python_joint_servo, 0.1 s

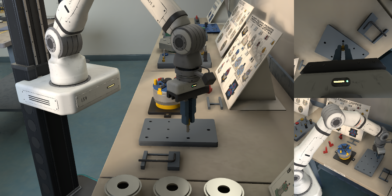R joints 8 39 94 0 47 14, 631 -85 76, 0 0 -100, -39 -92 0, 11. Torso joints 524. Base. Camera 981 -771 468, -53 75 -39, 83 56 -5
arm.servo_j([0.148, 0.675, 1.641, 0.000, 0.827, 0.252])
arm.gripper.move(0.011)
torso.move(0.524)
base.move(0.000, 0.000, 0.000)

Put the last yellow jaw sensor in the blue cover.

arm.servo_j([0.121, 0.590, 1.673, 0.000, 0.881, 0.279])
arm.gripper.move(0.000)
